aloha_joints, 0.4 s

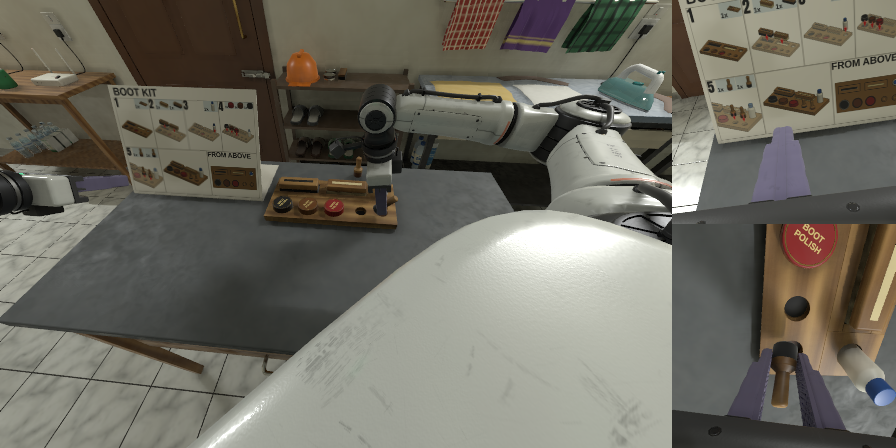R joints 71 75 -72 115 77 -102 -4, 380 -418 865, -4 -22 -98, 67 -73 13, 29. L joints 74 20 -61 51 88 -45 -29, 769 65 954, 59 -60 -54, -71 -70 0, 0. Torso joints 310. Base. Head -40 49. Camera 130 -50 1276, 51 -42 -75, -64 -77 0
[1.291, 0.345, -1.058, 0.882, 1.534, -0.784, -0.512, 0.00, 1.244, 1.308, -1.254, 2.004, 1.350, -1.777, -0.066, 0.23, 0.310, 0.000, 0.000, 0.000, -0.698, 0.850]

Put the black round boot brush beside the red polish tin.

[1.288, 0.346, -1.057, 0.882, 1.536, -0.782, -0.515, 0.00, 1.332, 1.082, -1.373, 1.831, 1.311, -1.962, -0.103, 0.20, 0.311, 0.000, 0.000, 0.000, -0.697, 0.850]
